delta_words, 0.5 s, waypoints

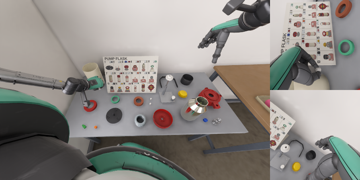R 312 217 372, 1 100 1, -1 -1 100, 96, tips 15 -12 123, 21 106 124, 4 106 125, -13 107 122, -28 104 102. L -260 481 397, -28 86 43, -83 1 -56, 1, tips 15 -34 124, 16 -56 126, 7 -45 63, -10 -42 56, -22 -42 51. Base. Head 19 48. Camera 1342, -2 79 61, 100 2 0

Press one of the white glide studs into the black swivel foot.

R right 1 tipaway 0t500500500i500500500m500500500r500500500l500500500 L right 30 near 90 tipaway 1 ccw 34 close 1t501491497i501509497m500500500r500499500l501501501 B500501500
